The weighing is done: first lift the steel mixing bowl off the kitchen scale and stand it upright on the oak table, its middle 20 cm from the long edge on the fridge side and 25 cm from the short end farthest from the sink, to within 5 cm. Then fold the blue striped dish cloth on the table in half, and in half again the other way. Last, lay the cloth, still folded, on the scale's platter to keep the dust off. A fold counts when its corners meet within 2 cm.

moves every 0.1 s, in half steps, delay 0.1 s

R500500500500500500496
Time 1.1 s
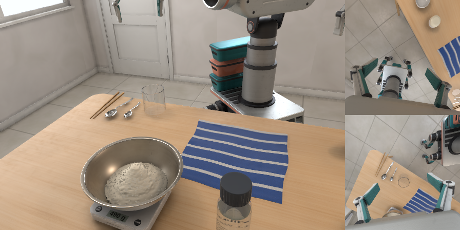C531 R466551510500600500593500536144e526503453 L641563464500600500407500464144e707490516

R500506489499496501500
R504516469496492504486
R506530439493484507500
R506544411490476510490
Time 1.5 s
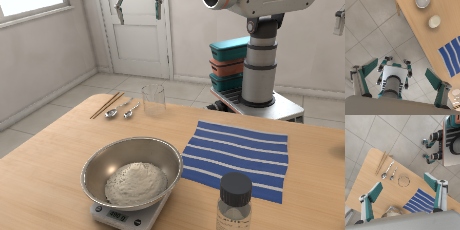C531 R466552508499600499592502539130e527504453 L641563464500600500407500464144e707490516

R510554388486470511500
R510562374484466512491
R512566367483464514500
R512568364481464515490
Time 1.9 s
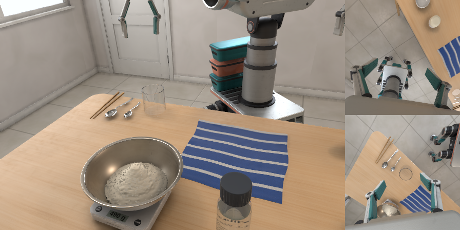C531 R468561491493599492585510552110e538512450 L641563464500600500407500464144e707489516

R512568362481464515500
R512568362480464514490
R513568360480462514500
R513570360478462515491
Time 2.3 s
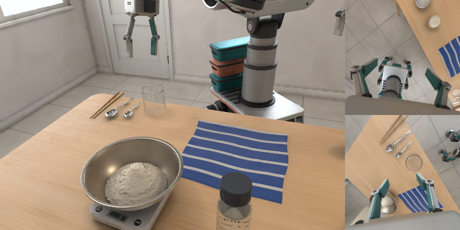C531 R469571469489597481572521566089e551527450 L641563464500600500407500464144e707489516

R513570360480462516500
R513568360480462516490
R512568362481462515500
R512568362480462514490e513630540
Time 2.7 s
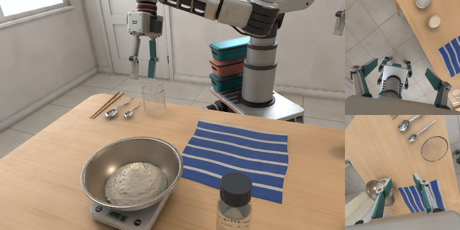C531 R471582448485594469555534577070e559544452 L641563464500600500407500464144e707489516

R513568360480462514500e502630545
R513568360478462515493e495624549
R515566365480464514500
R514562373480466514496
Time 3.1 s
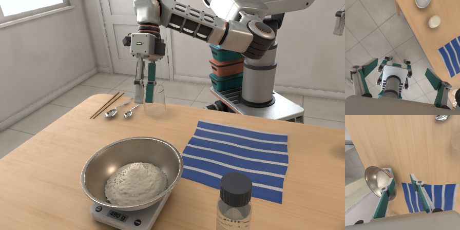C531 R472593426486589458535544582052e560563459 L641563464500600500407500464144e707489516

R511552393483472511500
R509540417486478508500
R506524445490486507500
R502512468493492504500
